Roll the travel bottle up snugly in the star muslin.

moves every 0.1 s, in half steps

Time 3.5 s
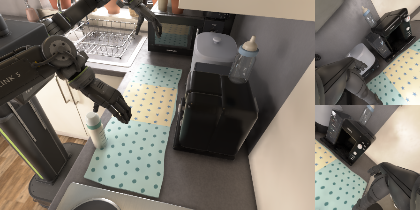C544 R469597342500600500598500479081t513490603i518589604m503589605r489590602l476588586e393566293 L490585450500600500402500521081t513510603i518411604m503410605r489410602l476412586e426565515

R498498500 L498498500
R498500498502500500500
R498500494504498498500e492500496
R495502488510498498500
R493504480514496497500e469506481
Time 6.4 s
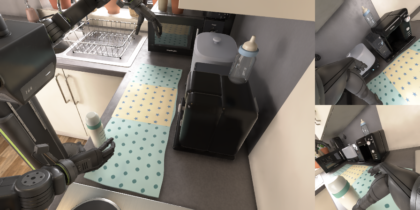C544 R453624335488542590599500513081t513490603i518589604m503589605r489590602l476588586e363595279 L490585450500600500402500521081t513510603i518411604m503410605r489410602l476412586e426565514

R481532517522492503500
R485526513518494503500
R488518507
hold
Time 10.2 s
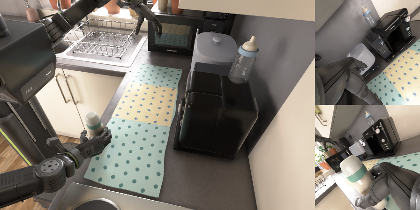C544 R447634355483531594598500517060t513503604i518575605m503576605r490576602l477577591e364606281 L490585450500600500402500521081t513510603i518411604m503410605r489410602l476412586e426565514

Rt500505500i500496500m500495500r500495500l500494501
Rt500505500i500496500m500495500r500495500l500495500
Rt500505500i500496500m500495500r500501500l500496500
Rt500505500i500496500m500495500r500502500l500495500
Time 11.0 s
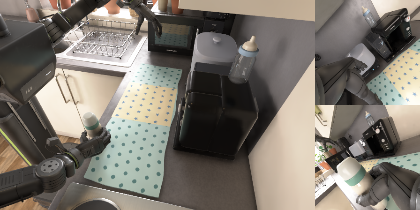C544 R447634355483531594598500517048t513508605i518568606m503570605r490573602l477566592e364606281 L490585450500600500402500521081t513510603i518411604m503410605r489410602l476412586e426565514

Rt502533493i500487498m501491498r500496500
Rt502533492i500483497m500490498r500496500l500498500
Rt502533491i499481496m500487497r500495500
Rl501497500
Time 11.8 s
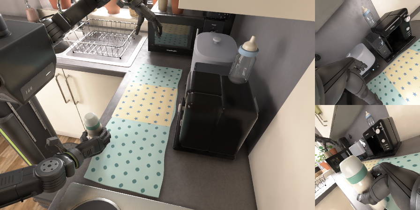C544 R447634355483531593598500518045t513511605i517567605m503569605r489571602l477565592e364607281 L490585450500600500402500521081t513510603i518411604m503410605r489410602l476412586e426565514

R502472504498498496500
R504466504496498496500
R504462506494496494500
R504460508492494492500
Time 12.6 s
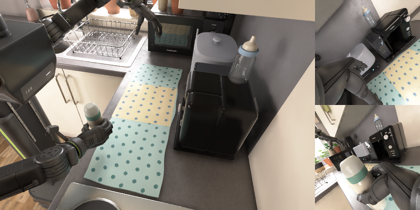C544 R450625357480540589597494525045t513511605i517567605m503569605r489571602l477565592e368605281 L490585450500600500402500521081t513510603i518411604m503410605r489410602l476412586e426565514

R521484531479484479500
R526484537477482475500t500533491r501496499
R528486543473480473500
R532486547471478471500
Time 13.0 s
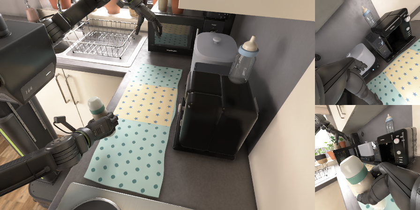C544 R454624362477554581593486535045t513511605i517567605m503569605r490570602l477565592e375606283 L490585450500600500402500521081t513510603i518411604m503410605r489410602l476412586e426565514

R534486552469476469500
R537486556468476467500
R539486558466474465500
R539486558466474465500
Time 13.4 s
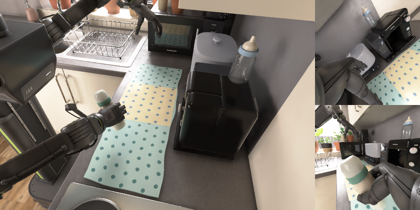C544 R460623370477570568584478550045t513511605i517567605m503569605r490570602l477565592e387606287 L491585450500600500402500521081t513510603i518411604m503410605r489410602l476412586e426565514

R539488558466474465500
R539490560466474465500
R539490560466476465500
R537492560468476467500
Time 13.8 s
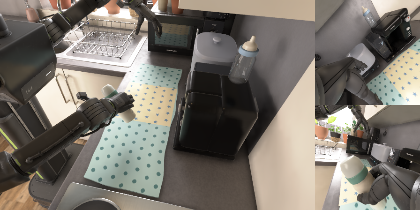C544 R466622379483584551572475565045t513511605i517567605m503569605r490570602l477564592e400604293 L491585450500600500402500521081t513510603i518411604m503410605r489410602l476412586e426565514

R535492558471478469500
R531496557471478469500
R527500555471478471500
R526504553471478471500
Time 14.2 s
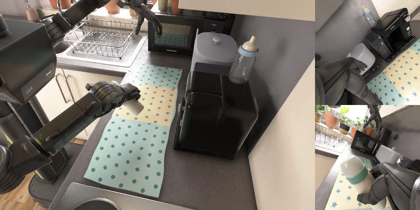C544 R472623387491593535559477577045t513511605i517567605m503569605r490570602l477564592e410601300 L491585450500600500402500521081t513510603i518411604m503410605r489410602l476412586e426565514

R526506553473478471500e550476552
R528514553473478471500
R529516555473478471500
R531520555473480471500
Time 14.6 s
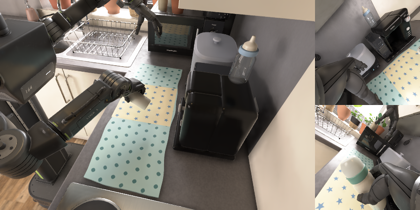C544 R477625395501598521546481587045t513511605i517567605m503569605r490570602l477564592e418598308 L490585450500600500402500521081t513510603i518411604m503410605r489410602l476412586e426565515

R531520555473480471500
R532524553473480471500
R528526553475480473500
R526528551475480473500 L496498498
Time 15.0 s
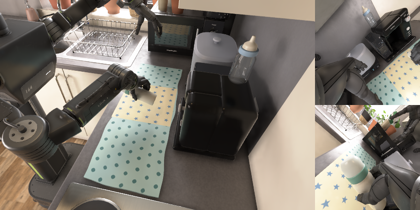C544 R483629402514599507535488593045t513511605i517567605m503569605r490570602l477564592e424596318 L491585450500600500402500521081t513510603i518411604m503410605r489410602l476412586e426565515

R522526547477480475500
R518524543479482477500
R516522537481484481500
R513520531485488483500
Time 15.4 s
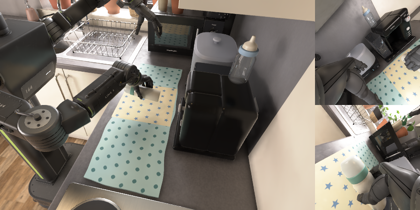C544 R487633409524597498525496597045t513511605i517567605m503569605r490570602l477564592e428596326 L490585450500600500402500521081t513510603i518411604m503410605r489410602l476412586e426565515

R511516526487490487500
R509512518491494488500
R505506514494496492500
R502502506
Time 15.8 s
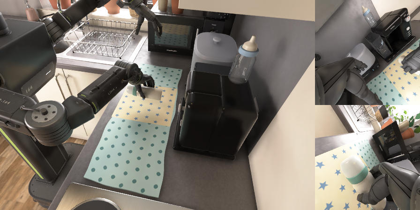C544 R489636412530595494521500598045t513511605i517567605m503569605r490570602l477564592e430596330 L490585450500600500402500521081t513510603i518411604m503410605r489410602l476412586e426565515

hold
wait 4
R496496496
hold
hold
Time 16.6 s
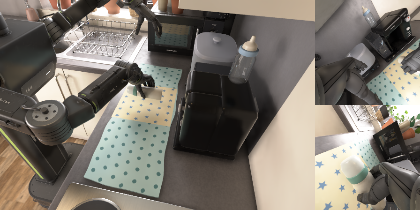C544 R489636412530595493521500598045t513511605i517567605m503569605r490570602l477564592e430596331 L490585450500600500402500521081t513510603i518411604m503410605r489410602l476412586e426565515

hold
hold
R496502498e502496502
R498508498
R498516498
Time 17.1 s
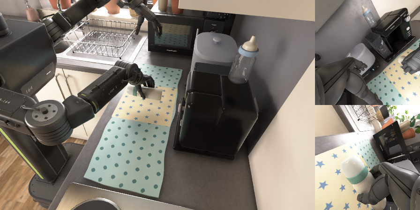C544 R489636412530595493521500598045t513511605i517567605m503569605r490570602l477564592e430596331 L490585451500600500402500521081t513510603i518411604m503410605r489410602l476412586e426565515

R498520498500500498500
R498524498
R498524498500498496500
R498526498
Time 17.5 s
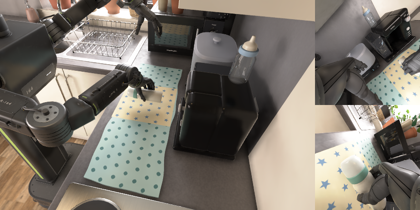C544 R489640412531595493521500598045t513511605i517567605m503569605r490570602l477564592e430597331 L490585450500600500402500521081t513510603i518411604m503410605r489410602l476412586e426565514

R498526498t501533490i501482497m500488498r499496500l501498500
R498528498500500498500
R498526498
R498524500500500496500
